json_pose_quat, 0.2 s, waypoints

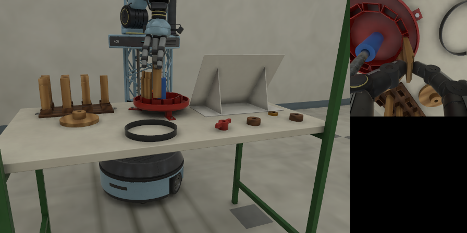R 557 433 967, 8 1 -100, 97 25 8, 3, tips 0 -14 175, 30 95 177, 0 13 178, -30 94 176. Base. Camera 1555 971 1063, -87 -40 -28, -42 91 2
{"arm": {"position": [0.557, 0.433, 0.967], "rotation": [0.027, 0.612, 0.790, 0.029], "gripper": 0.003, "thumb": [0.000, -0.014, 0.175], "index": [0.030, 0.095, 0.177], "middle": [0.000, 0.013, 0.178], "ring": [-0.030, 0.094, 0.176]}, "base": [0.000, 0.000, 0.000]}

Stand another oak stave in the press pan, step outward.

{"arm": {"position": [0.557, 0.432, 0.955], "rotation": [0.028, 0.612, 0.790, 0.029], "gripper": 0.000, "thumb": [0.000, -0.003, 0.170], "index": [0.030, 0.094, 0.177], "middle": [0.000, -0.003, 0.170]}}
